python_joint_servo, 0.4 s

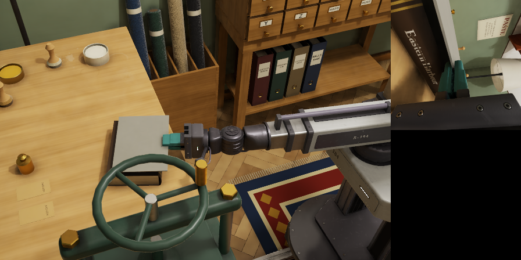R joints 11 31 34 96 9 -6, 678 -149 65, 94 -33 -2, 2 0 100, 2. Torso joints 478. Base. Camera 897 675 1024, -24 -64 -73, -94 35 0
arm.servo_j([0.191, 0.031, 0.034, 1.672, 0.149, -0.103])
arm.gripper.move(0.002)
torso.move(0.478)
base.move(0.000, 0.000, 0.000)

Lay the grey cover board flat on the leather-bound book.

arm.servo_j([0.185, 0.031, 0.034, 1.845, 0.162, -0.271])
arm.gripper.move(0.000)
